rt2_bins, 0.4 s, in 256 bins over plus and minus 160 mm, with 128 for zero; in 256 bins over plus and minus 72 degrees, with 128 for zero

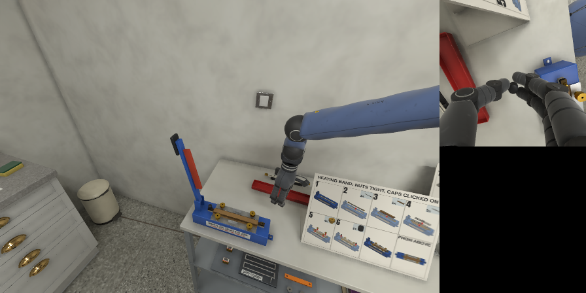R 745 -165 128, -1 0 -100, -83 56 1, 7, tips 0 -16 176, 15 8 177, -15 17 178. Camera 146 9 767, 83 14 -54, 16 -99 0

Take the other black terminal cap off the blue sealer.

0 147 113 66 128 128 98 255 128 129 128 128 127 128 128 128 128
